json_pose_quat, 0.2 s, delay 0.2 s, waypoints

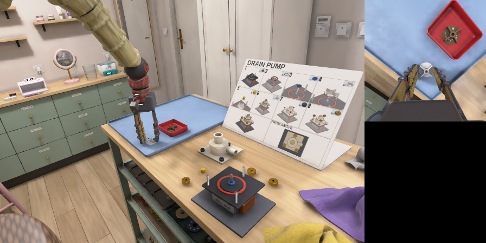R 594 371 31, 1 1 -100, 67 -74 0, 46. Camera 209 -385 466, 54 73 -42, 77 -63 -11
{"arm": {"position": [0.594, 0.371, 0.031], "rotation": [0.001, -0.934, -0.357, -0.004], "gripper": 0.046}}

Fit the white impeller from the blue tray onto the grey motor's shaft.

{"arm": {"position": [0.594, 0.372, 0.032], "rotation": [0.002, -0.936, -0.353, -0.005], "gripper": 0.018}}
